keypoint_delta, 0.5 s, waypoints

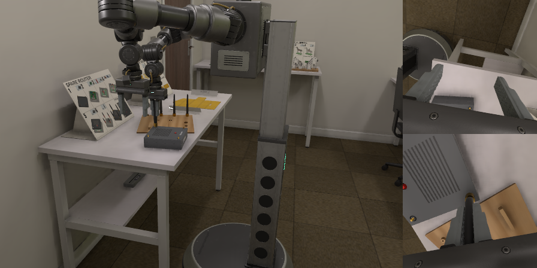R -209 476 1599, 0 100 0, -96 0 29, 11. L -238 360 1220, 0 100 0, -96 0 28, 80. Base. Camera 596, 1 34 94, 100 -2 0

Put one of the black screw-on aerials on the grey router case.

R500500500486500497513500503 L500500500 B500500500
